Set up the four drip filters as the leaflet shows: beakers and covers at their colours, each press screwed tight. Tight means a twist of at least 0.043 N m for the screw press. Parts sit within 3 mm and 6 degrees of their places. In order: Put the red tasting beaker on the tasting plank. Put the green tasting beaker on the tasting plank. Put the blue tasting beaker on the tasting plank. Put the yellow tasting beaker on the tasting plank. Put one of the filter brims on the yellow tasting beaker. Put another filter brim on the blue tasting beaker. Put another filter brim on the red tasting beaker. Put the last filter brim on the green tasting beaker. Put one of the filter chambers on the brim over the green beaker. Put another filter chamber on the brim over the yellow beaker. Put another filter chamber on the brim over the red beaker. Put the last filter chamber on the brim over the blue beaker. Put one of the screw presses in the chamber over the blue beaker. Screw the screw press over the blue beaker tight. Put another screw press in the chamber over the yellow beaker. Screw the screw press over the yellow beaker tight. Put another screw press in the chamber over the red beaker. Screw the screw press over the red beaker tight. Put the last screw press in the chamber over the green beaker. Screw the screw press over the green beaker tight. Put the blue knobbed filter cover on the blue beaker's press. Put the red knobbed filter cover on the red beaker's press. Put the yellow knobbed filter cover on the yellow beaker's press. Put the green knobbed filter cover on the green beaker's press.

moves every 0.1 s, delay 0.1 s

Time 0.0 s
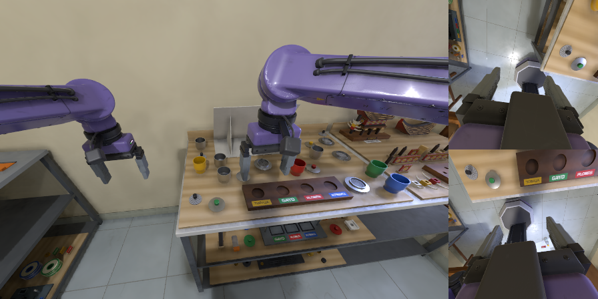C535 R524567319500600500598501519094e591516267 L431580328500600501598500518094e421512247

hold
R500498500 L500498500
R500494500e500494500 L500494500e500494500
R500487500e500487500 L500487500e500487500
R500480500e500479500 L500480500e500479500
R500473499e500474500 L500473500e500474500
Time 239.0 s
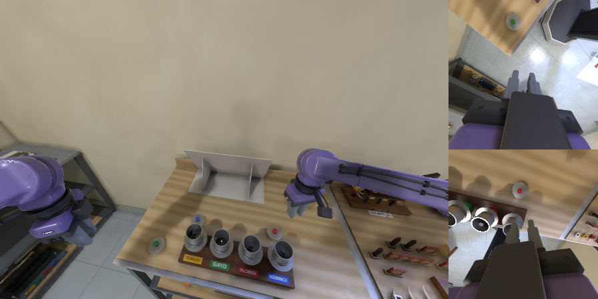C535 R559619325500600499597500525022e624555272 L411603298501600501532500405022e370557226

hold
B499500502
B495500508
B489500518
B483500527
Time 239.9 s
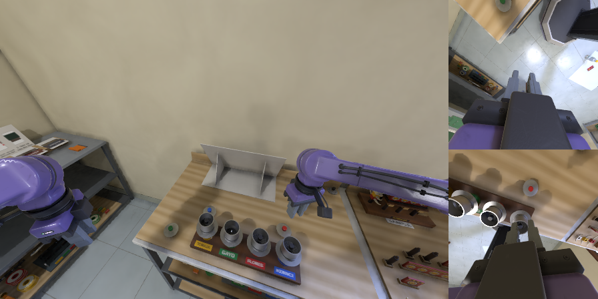C535 R559619325500600499597500525022e624555271 L411603298501600500532500405022e370557230

B459498565
R500499498 L500499497 B456497570
B453497576
B450496580
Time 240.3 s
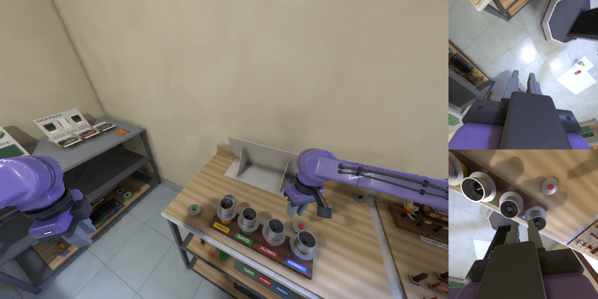C535 R559619325500600499597500525022e625554271 L411603298501600501532500405022e370557232

R499500500 L500500499 B447496583
B446496586
B445496586
B445495588
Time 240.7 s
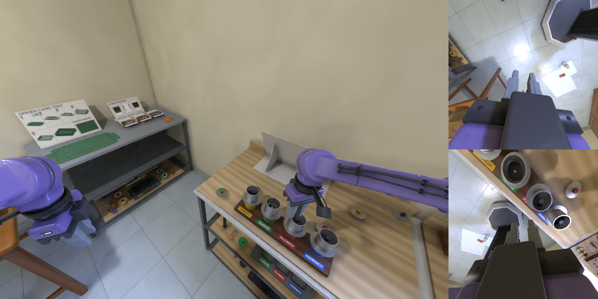C535 R558619325500600499597500525022e625554271 L411603298501600501532500405022e370557232

B446495588
B447495585
R501500500 B448496581
B450496579
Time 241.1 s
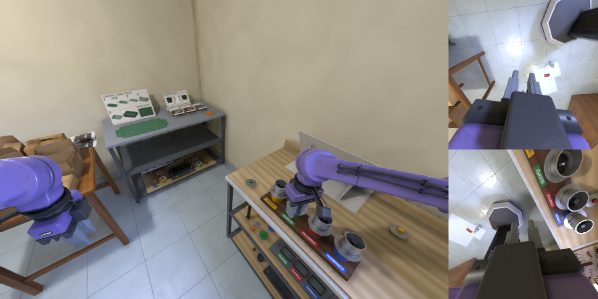C535 R558619325500600499597500525022e625554272 L411603298501600501532500405022e370558232

B453496575
B456497570
B459497563
L501500502 B463497557
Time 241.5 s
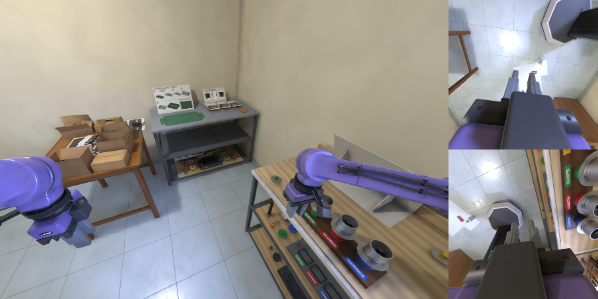C535 R558619325500600499597500525022e624554272 L411603298501600501532500405022e370558231

B468498551
R501500500 B473498541
R502501501 B479499533
L501500502 B484499526
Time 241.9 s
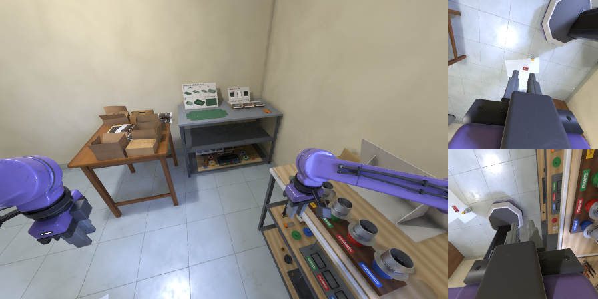C535 R558619325500600499597500525022e624554272 L411603298501600501532500405022e370557229

B489499517
R501501501 L502500502 B495499510
R501500500 B499499501
L501501502 B501499493
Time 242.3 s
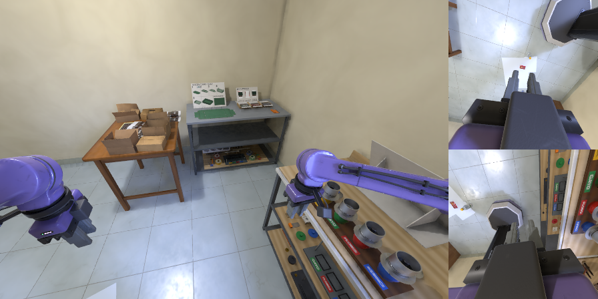C535 R559619325500600500597500525022e623554273 L411603298501600501532501405022e370557226

B500499485
B500499475
B500499467
L501499500 B500499458
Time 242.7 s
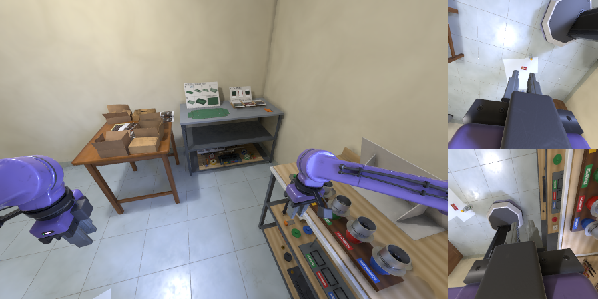C535 R559619324500600499597500525022e623555273 L411603298501600501532500405022e370557224

R501500500 B500499451
B500499444
B500499438
L501500500 B500499432
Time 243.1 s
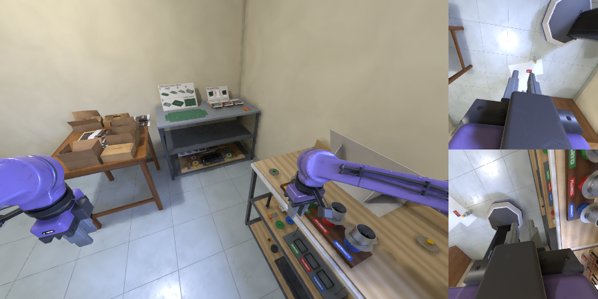C535 R559619324500600499597500525022e623555274 L411603298501600501532500405022e370557223

R501500499 B500499426
B499499422
B499499419
B499499415
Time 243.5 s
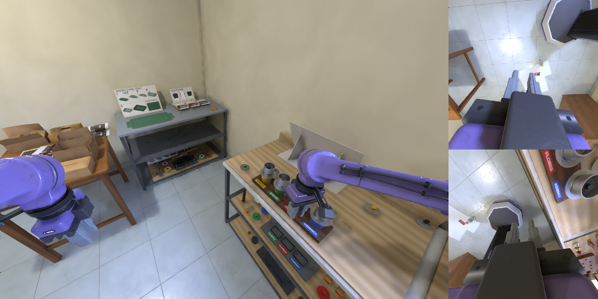C535 R559619324500600499597500525022e622555275 L411603298501600500532500405022e370556223

B499499412
B499499411
B499499411
B499499411
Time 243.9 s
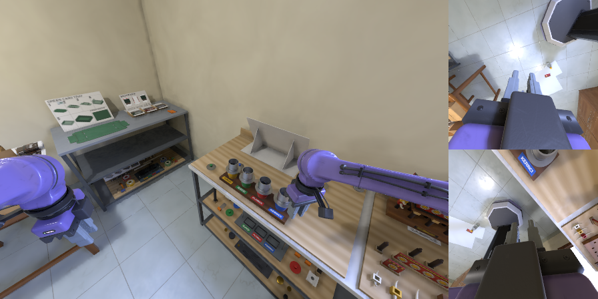C535 R559619324500600499597500525022e622555275 L411603298501600501532500405022e370556222

B499499412
B499499413
B499499416
B499499420
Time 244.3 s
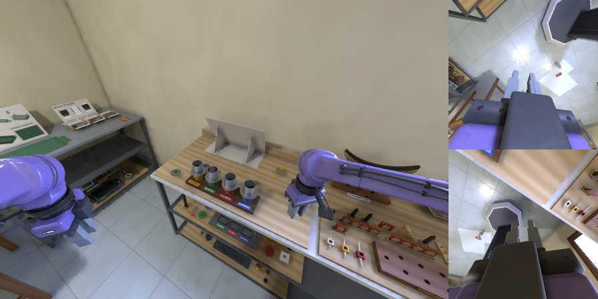C535 R559619324500600499597500525022e622555275 L411603298501600500532500405022e370556222

B499498424
B499498428
B499498433
B499498440
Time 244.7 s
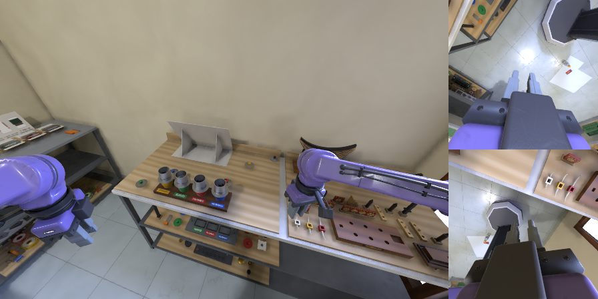C535 R559619324500600499597500525022e622555274 L411603298501600500532500405022e370556223

B499498447
B498498453
B498498460
R499499500 B498498468
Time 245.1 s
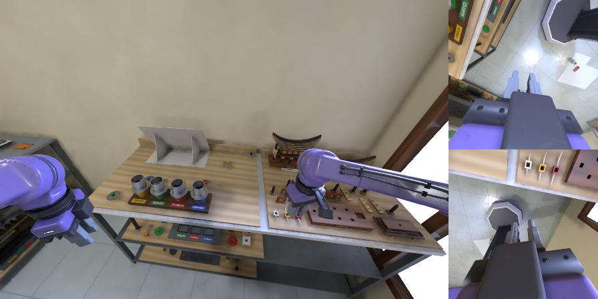C535 R559619324500600499597500525022e623555273 L411603298501600500532500405022e370556225

B499498476
R499500501 L499500499 B499498485
R498500501
B504498505
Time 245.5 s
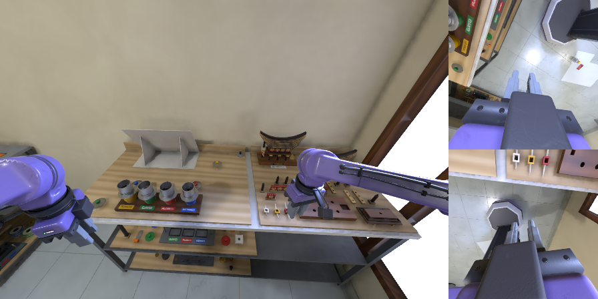C535 R559619324500600499597500525022e623555272 L411603298501600501532500405022e370556226

B515498517
R500500501 B529499534
R499502505 L499502504 B542501554
L497503505 B553502569
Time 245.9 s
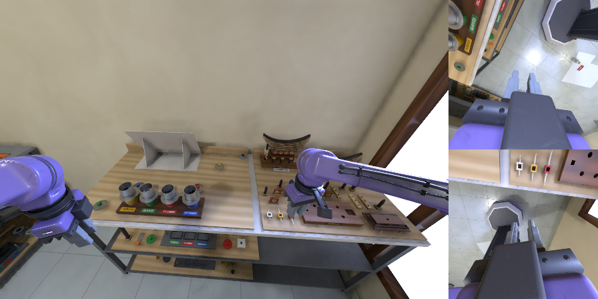C535 R558619325499600500597501525022e624555269 L411603299501600501532501405022e370557228

L496502502 B561504575
R497500501500499500500 B565505580
L498500498 B568506581
B568506578
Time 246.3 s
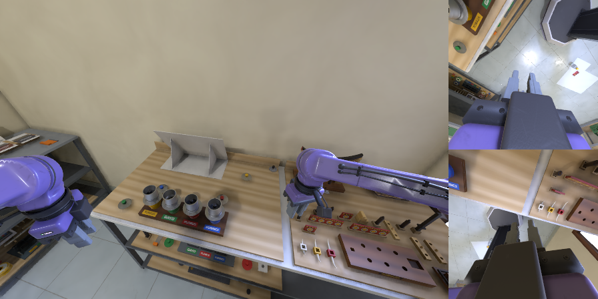C535 R558619325500600499597500525022e625554265 L411603298501600501532500405022e371557226

L499500500 B565506573
B558505565
B549505554
B539504542
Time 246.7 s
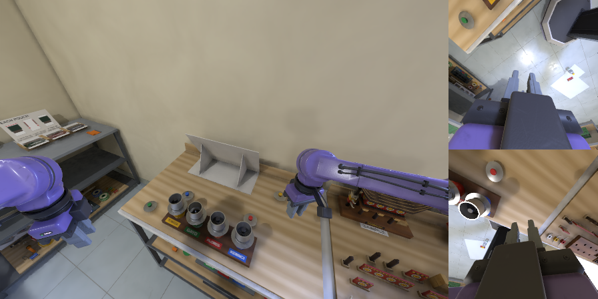C536 R558619324500600499597501525022e625554266 L411603297501600500532500405022e371557224

R501498496 B526503527
L502498497 B512503510
R503499497501501500500 L503498498
hold
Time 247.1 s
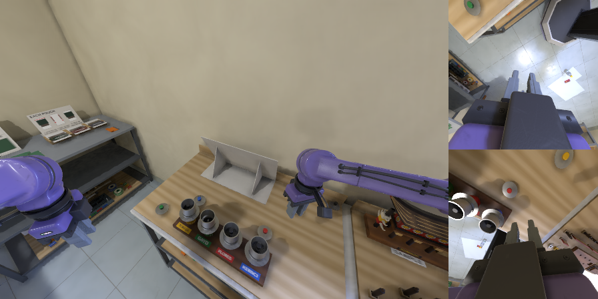C536 R559619324500600499597500525022e624554271 L411603297501600500532500405022e370557224

R502499497 L502499499
hold
hold
hold
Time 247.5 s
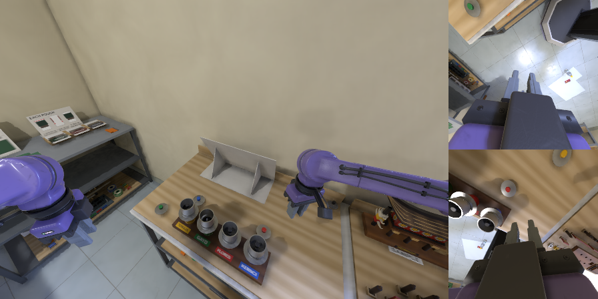C535 R559619324500600500597500525022e624555272 L411603298501600501532500405022e370557226

hold
hold
hold
hold
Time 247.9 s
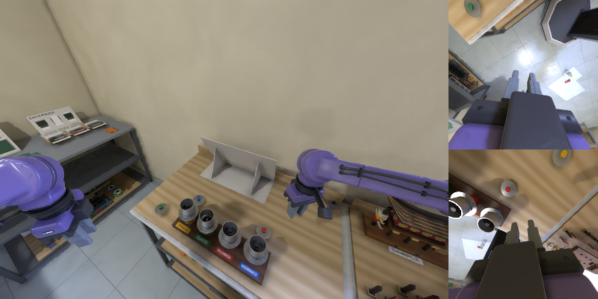C535 R559619325500600500597500525022e623555272 L411603298501600501532500405022e370557226

R511502506500503500517e506516498 B500500500
R524505513501506500500e512531494
R539509521502511501500e516547490
R550513528502514501500e514547489
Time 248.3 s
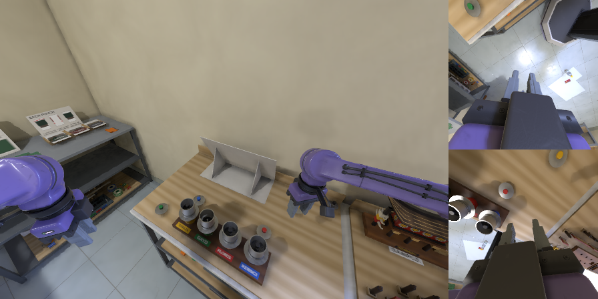C535 R563619327500600500598500521039e626558271 L411603298501600501532500405022e370557226

R557516531502516500500
R560518533502516499500
R560518533503517499500
R559516534503517499500
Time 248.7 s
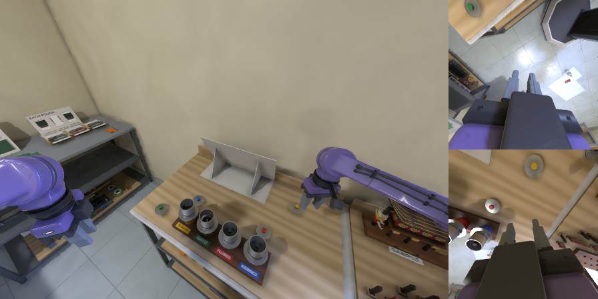C535 R580624337499600503600501505039e629572267 L411603298501600501532500405022e370557226

R559516535503517499500
R560517535503516499500
R560518536503516499500
R561517536503516499500
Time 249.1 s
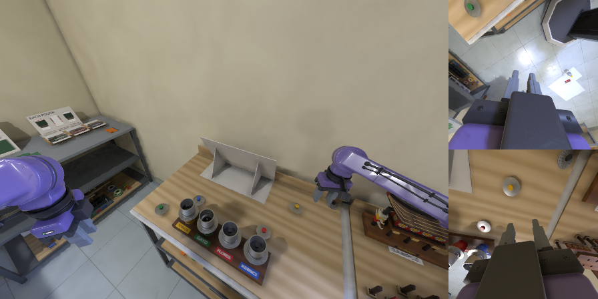C535 R598630348500600505599501486039e629574267 L411603298501600501532500405022e370557226

R560517536504516498500
R560517535504516498500
R559520535504517498500
R558524534504517498500
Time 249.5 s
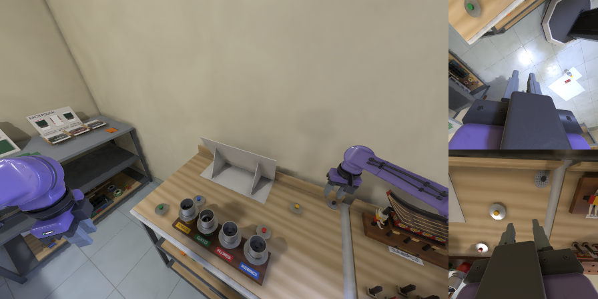C535 R617636359502600508595501469039e627569271 L411603298501600501532500405022e370557226

R555532532503517498500
R550538530503516498500
R539543524503515498500
R528543518504513498500
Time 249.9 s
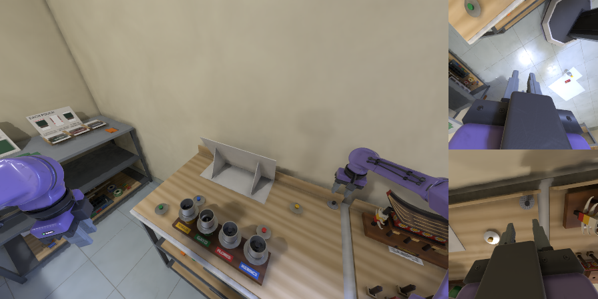C535 R634646369505600509588500452039e621566283 L411603298501600501532500405022e370557226

R516537510503510498500
R508528506503507498500
R502517503
hold
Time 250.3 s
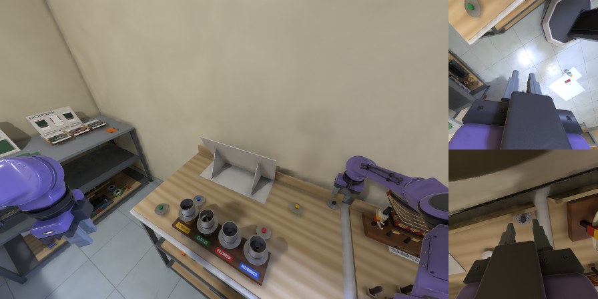C535 R640658372507599510582500442039e615571291 L411603298501600501532500405022e370557226

hold
hold
hold
R501512500
R502523500
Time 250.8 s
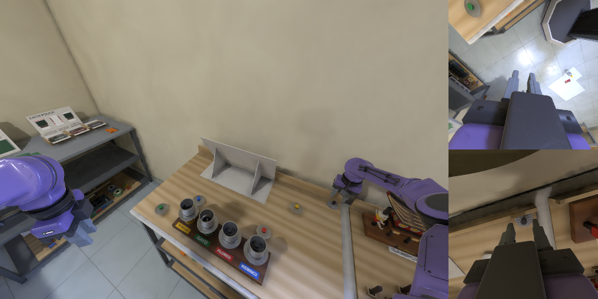C535 R640659372508599511581500442039e615572292 L411603298501600501532500405022e370557226

R502531500
R501531501500500501500
R500523501
R499514500500500500462
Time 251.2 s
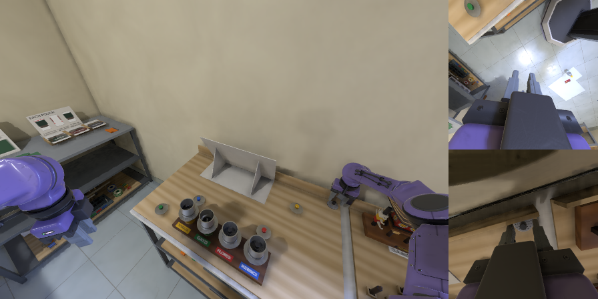C535 R640667372508599511581500442039e613576294 L411603298501600501532500405022e370557226

hold
R499502500500499500500
hold
R500501500500499500500
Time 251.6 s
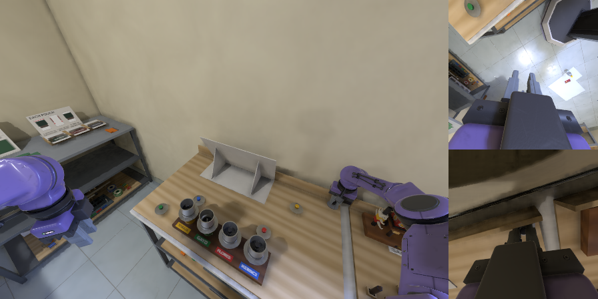C535 R640670373508599511581500442015e612578296 L411603298501600501532500405022e370557226

hold
hold
hold
hold
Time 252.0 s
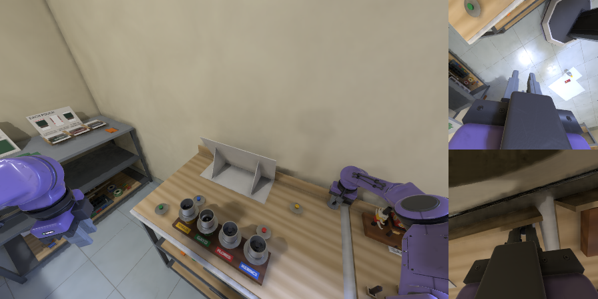C535 R640670373507599511582500443014e612578296 L411603298501600501532500405022e370557226

hold
R499486499500498500500
R497471499500496500500e512485487
R488452497500490500500
R476443494500485500500
R460444491500481500500
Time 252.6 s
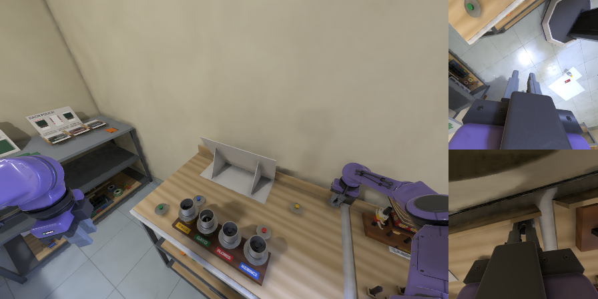C535 R639663372507599512584500446014e615574292 L411603298501600500532500405022e370557226

R446452489499479500500
R436464488499478500500
R430474487499478500500e510492481
R427482485499478501500
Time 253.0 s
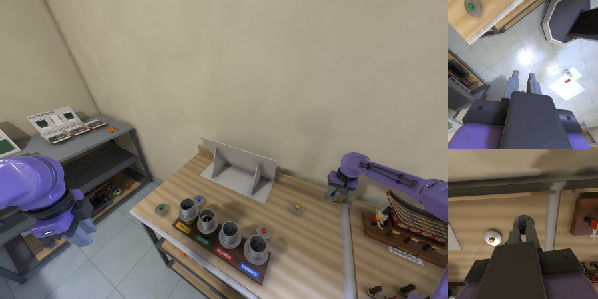C535 R624647369505599513594500465014e621566283 L411603298501600501532500405022e370557226

R425486484499477501500
R424489483499477501500
R423491483499477500500
R424492482500478500500e493489507
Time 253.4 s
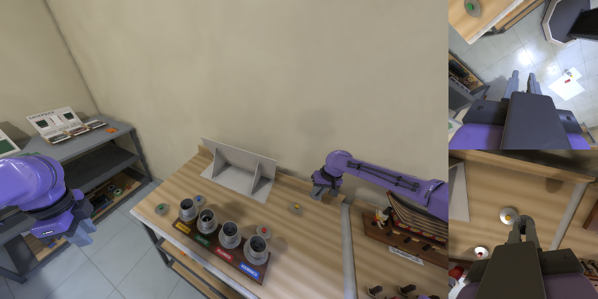C535 R601642364501599514599500489014e622564279 L411603298501600501532500405022e370557226

R425491482500478500500e491489510
R425491481500478501500
R424491482499478501500
R424492482499478501500
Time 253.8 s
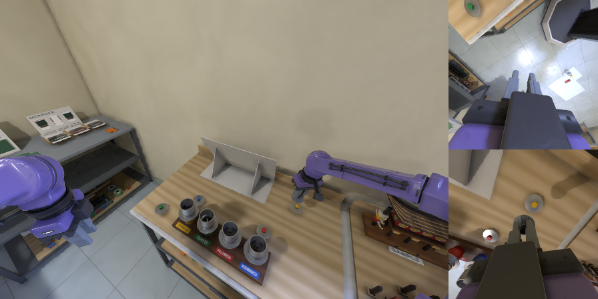C535 R578639359498599514599500513014e620560282 L411603298501600501532500405022e370557226

R424491483499478501500e474482524
R425490485500477501500e471484525
R426490485500477501500e468485526
R426491484500477501500e464485526
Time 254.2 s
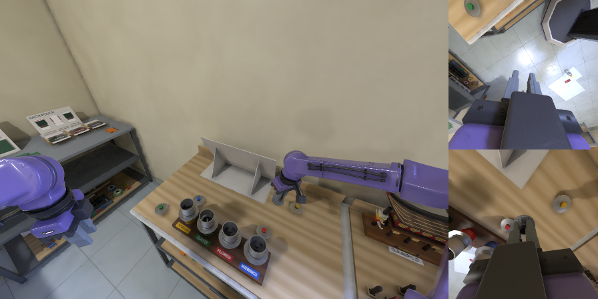C535 R554636353495599513593500537014e612554289 L411603298501600501532500405022e370557226

R425491483500478501500e461486526
R424492482500478501500e458488526
R424492482500478500500e455489525
R424492482499478501500e453492524
